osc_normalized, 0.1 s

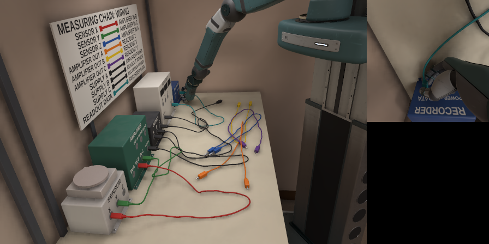R 256 -710 46, 16 -97 -19, 13 21 -97, 15, tips 15 34 124, 25 63 125, 7 65 124. Base. Camera 711 651 567, -28 -86 -44, -93 35 -9

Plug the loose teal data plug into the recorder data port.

[0.000, 0.000, 0.000, 0.000, 0.000, 0.000, 0.80, 0.000, 0.012, 0.000, 0.000, -0.013, 0.000, 0.001, -0.012, -0.001, 0.000, 0.000, 0.000]
